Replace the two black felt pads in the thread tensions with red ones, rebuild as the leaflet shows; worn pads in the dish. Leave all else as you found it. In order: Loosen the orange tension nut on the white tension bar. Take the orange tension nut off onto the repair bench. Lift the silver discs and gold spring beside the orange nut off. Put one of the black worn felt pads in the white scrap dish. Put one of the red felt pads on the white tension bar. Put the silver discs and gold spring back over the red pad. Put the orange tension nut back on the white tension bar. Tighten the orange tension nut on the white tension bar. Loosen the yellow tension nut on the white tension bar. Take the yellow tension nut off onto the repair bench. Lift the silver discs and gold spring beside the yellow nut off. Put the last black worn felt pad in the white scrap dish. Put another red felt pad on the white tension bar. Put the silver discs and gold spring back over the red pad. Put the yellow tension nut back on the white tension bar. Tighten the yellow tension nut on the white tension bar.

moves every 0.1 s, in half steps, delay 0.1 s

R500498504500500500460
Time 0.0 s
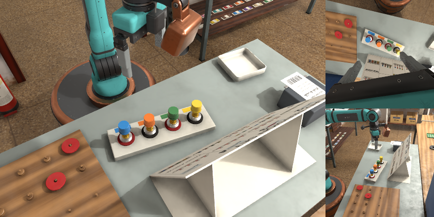C549 R485596368500600500556500583110

R500506502500520500460
R500518502500552500460
R500530500500582500500
R500538502500600500500
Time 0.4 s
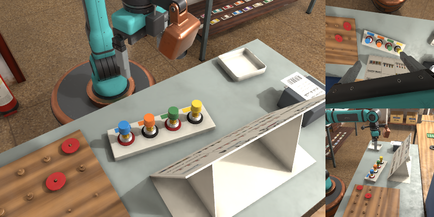C549 R485598368500600500566500575110

R500540500500608500500
R500540502500610500460
R500542500498612500474
R500542502498612500500
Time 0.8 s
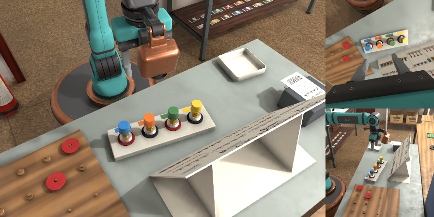C549 R485605368500600501598500522045

R500542502498612500500
R500542502500612500500
R500540502500612500500
R498542500500612500500
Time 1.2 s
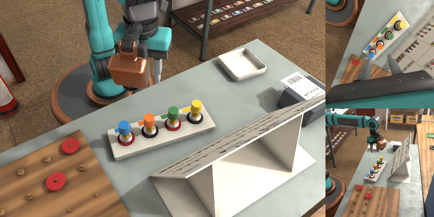C549 R485612368500600500593500464045

R498540500500612500500
R498542500500612500500
R500540498500612500500
R500542500500612500500
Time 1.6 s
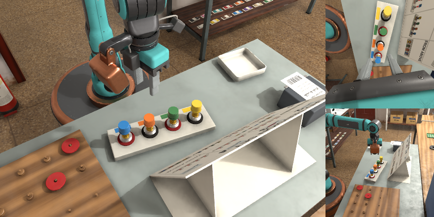C549 R485618367501600500564500423045

R500542500500612500500
R500542502500612500500
R500542502500612500500
R502540500500612500500
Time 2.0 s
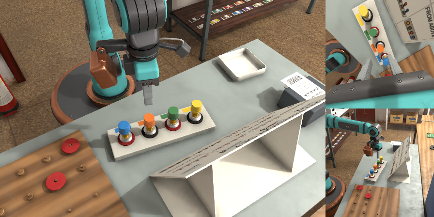C549 R485624367500600500510500401045

R500540502500612500500
R498540502500612500500
R498538502500608500500
R498538502500600500500
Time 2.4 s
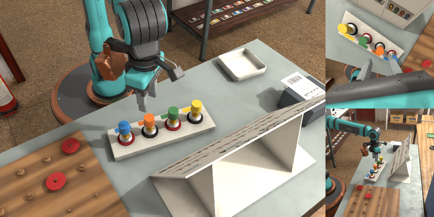C549 R485631367500600500453500412045

R500540500500578500500
R502548502
R502542502
R500528502500508500500
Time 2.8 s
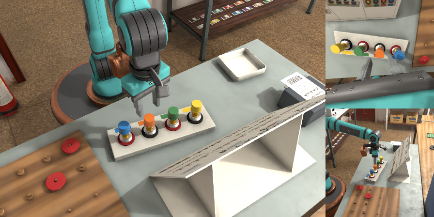C549 R486639366500600500422500437045

R500512504
hold
hold
hold
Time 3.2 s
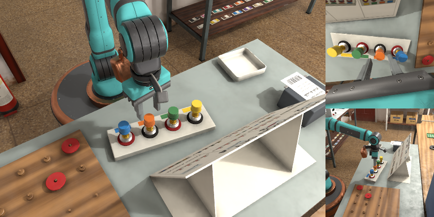C549 R486641367500600500421500438045

hold
hold
hold
R498494504
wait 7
R500524502
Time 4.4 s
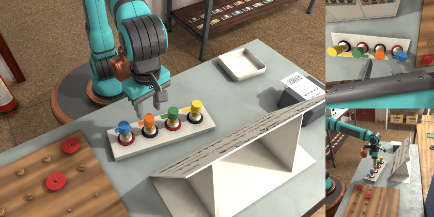C549 R486640367500600500422500438045

R500546500
R498554500
R498542502
R498524502
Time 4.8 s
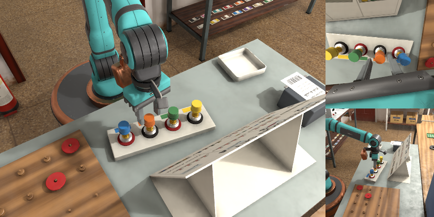C549 R486646366500600500422500438045

R500512502
hold
R500502502
hold
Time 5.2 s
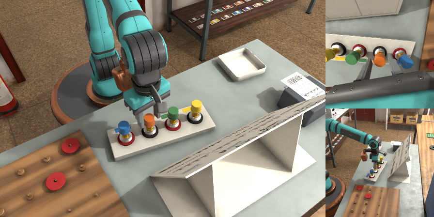C549 R486649366500600500422500438045

R500498504500500500460
R500498504500500500460
R500498502500500500468
hold
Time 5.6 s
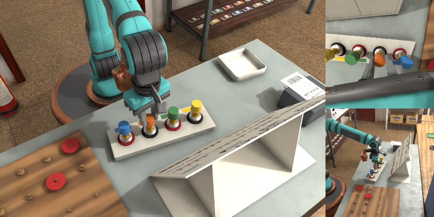C549 R485649366500600500422500438028

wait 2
R500498504500454500500
R500496504500408500500
R500498504500368500500
R502498504500350500500
R502498504500344500500
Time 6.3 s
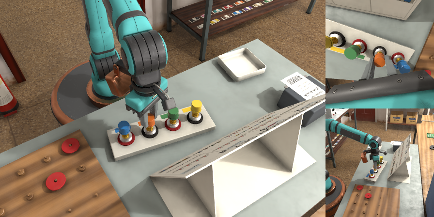C549 R485649366500600500455500411028

R502498504500342500500
R500498504500340500500
R500498504500340500500
R500498504500340500500
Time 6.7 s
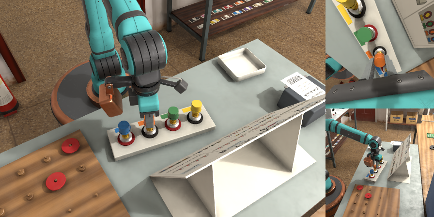C549 R485649366500600500524500403028

R500498504500342500500
R502498504500342500500
R502498506500342500500
R502498506500340500500
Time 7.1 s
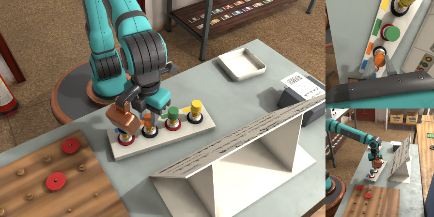C549 R485649366500600500587500451028

R500498506500340500500
R500498506500340500500
R500498504500342500500
R500498504500342500500
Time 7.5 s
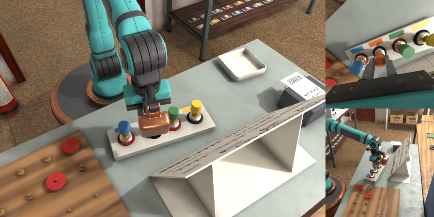C549 R485649366500600500591500541028

R500498504500342500500
R500498504500340500500
R500498504500340500500
R500498504500340500500
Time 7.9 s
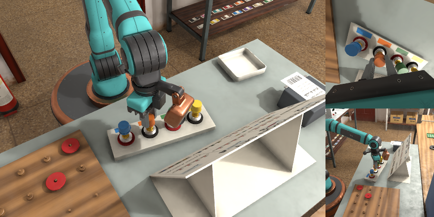C549 R485649366500600500533500595028

R500498504500340500500
R500498504500340500500
R500498504500342500500
R500498504500342500500
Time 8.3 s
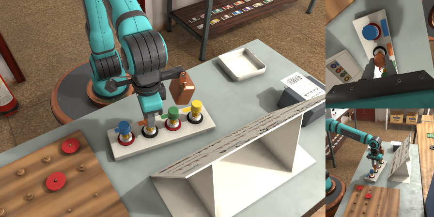C549 R485649366500600500462500592028

R500498504500342500500
R500498504500340500500
R500498504500348500500
R500498504500386500500
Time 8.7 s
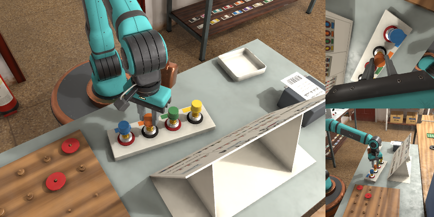C549 R485649366500600500403500525028

R500498504500432500500
hold
R500498504500488500500
hold
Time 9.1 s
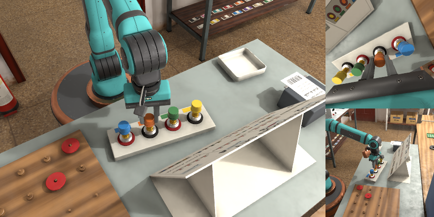C549 R485649366500600500401500487028

hold
hold
R500498504500500500514
R500498504500500500510
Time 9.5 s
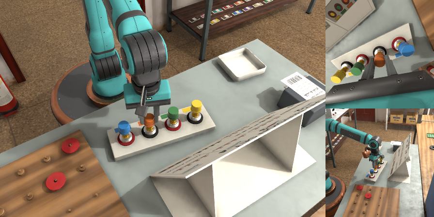C549 R485649366500600500401500486028

hold
R500498502
R500498502500508500500
R500498502500546500500
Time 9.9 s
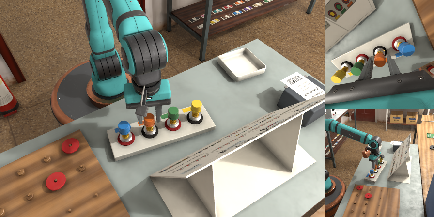C549 R486649367500600500401500486038

R500498504500590500500
R498496502500628500500
R498496502500646500500
R498496502500654500500
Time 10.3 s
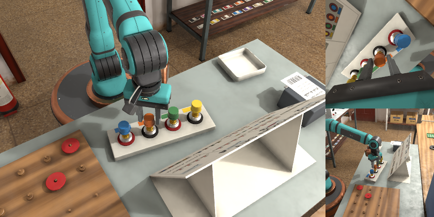C549 R485649367500600500408500538038

R498496502500656500500
R500498502498658500500
R500498502498658500500
R500498502498658500500
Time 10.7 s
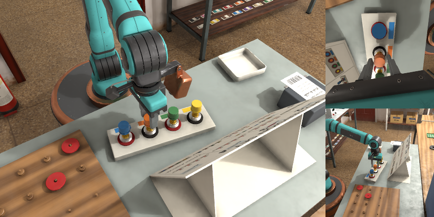C549 R485649366500600500455500590038

R500496502500658498500
R500496502500658498500
R500498504500658500500
R500498504500658500500
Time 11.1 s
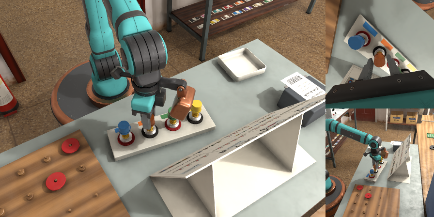C549 R486649366500600500536499593038

R498498504500656500500
R498498502498656500500
R498498502498656500500
R500498502500658502500
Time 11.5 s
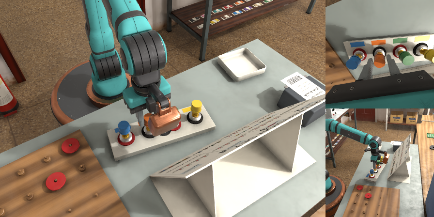C549 R485649367500600500593499538038

R500498502500658500500
R500498502500658500500
R498498502500658500500
R498496504500658500500
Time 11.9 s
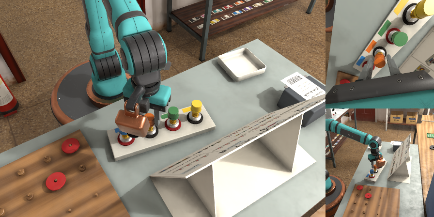C549 R486649366500600500591500458038

R500496502500658500500
R500496502500658500500
R500496502500658500500
R500498502502658500500
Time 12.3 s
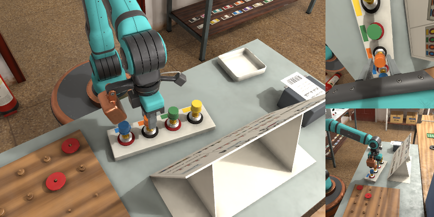C549 R485649366501600500531499405038

R500496502502656500500
R500498502502656500500
R500498502500650500500
R498498504500612500500
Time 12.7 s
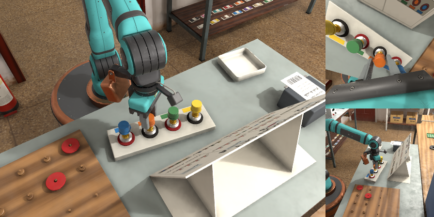C549 R486649366500600500443500418038

R498498504500568500500
hold
hold
hold
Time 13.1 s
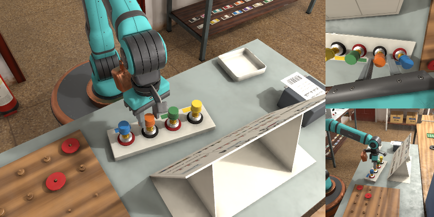C549 R485649366500600500421500438038

R500496502
R500496502500500500462
hold
hold
hold
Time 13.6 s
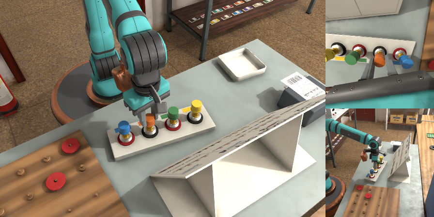C549 R485649366500600500421500438029

R500498502500492500500
R500498502500454500500
R500496502500410500500
R500496502500372500500
R502496504500352500500
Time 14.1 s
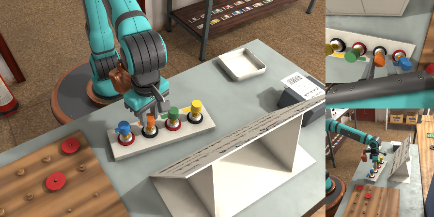C549 R485649366500600500439500421029

R502496504500344500500
R502496504500342500500
R500496504500342500500
R500496504500342500500
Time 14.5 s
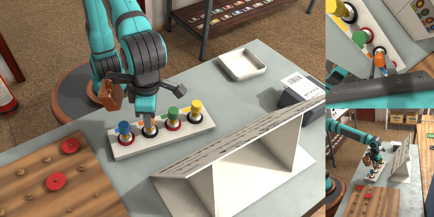C549 R485649366500600500504500400029

R500496504500342500500
R500496504500342500500
R502496504500342500500
R502496504500342500500
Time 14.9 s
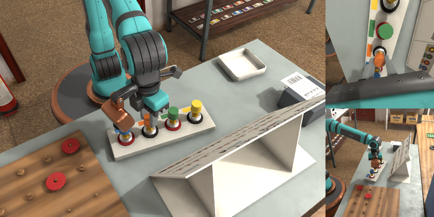C549 R485649366500600500582500443029

R502496504500342500500
R502496504500342500500
R502496504500342500500
R500496504500342500500
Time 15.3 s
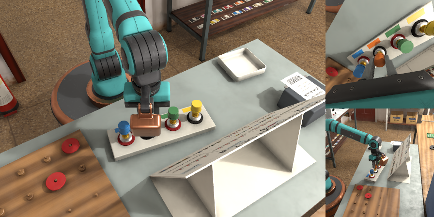C549 R485649366500600500599500511029

R500496504500342500500
R500496504500342500500
R500496504500342500500
R500496504500342500500
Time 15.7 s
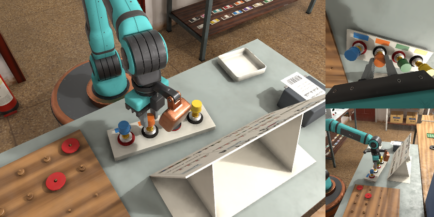C549 R486649366500600500559500580029

R500496504500342500500
R500496504500342500500
R500496502500342500500
R500498502500342500500
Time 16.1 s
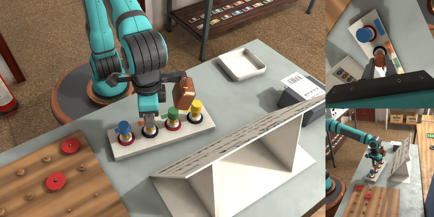C549 R486649366500600500471500596029

R500496502500342500500
R500496502500342500500
R500496502500342500500
R500496502500350500500
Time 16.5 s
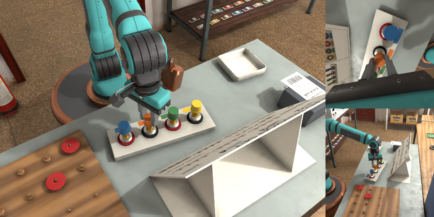C549 R485649366500600500415500553029

R500496502500388500500
R500496502500432500500
hold
hold
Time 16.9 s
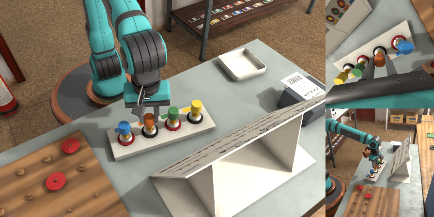C549 R485649366500600500400500490029

hold
hold
R500498502500500500515
R500498502500502500510
